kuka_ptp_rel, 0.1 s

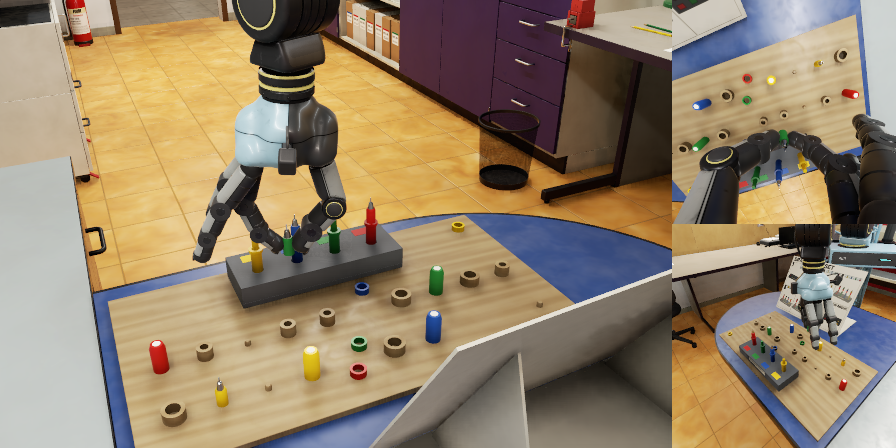R joints 28 35 12 112 -8 32 -42, 652 -183 166, 5 4 -100, 86 51 6, 7, tips 0 -17 175, 30 97 176, 0 14 178, -30 96 176. Torso joints 530. Camera 254 378 566, 44 -75 -49, -87 -49 -3

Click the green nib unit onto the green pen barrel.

PTP_REL {A1 -0.25, A2 0.24, A3 -1.28, A4 -0.65, A5 0.90, A6 0.07, A7 2.56}
GRIP(0.0)
